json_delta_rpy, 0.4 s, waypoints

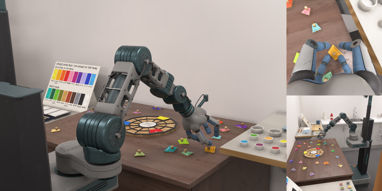R 604 -180 914, 60 -20 -78, -74 -51 -44, 43, tips 0 -31 158, 31 0 158, 0 31 157, -32 0 158. Base. Camera -790 -1042 1508, 73 63 -25, 64 -76 -5

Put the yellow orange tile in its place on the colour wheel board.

{"arm": {"position": {"x": -0.7, "y": -0.6, "z": -3.9}, "rotation": {"roll": 0.1, "pitch": -1.1, "yaw": -0.5}, "index": {"index_x": -0.3, "index_y": 0.0, "index_z": -0.1}, "middle": {"middle_x": 0.0, "middle_y": -0.2, "middle_z": -0.1}, "ring": {"ring_x": -0.1, "ring_y": 0.0, "ring_z": -0.1}}, "base": {"forward": 0.1, "left": 0.0, "turn_left": 0.0}}
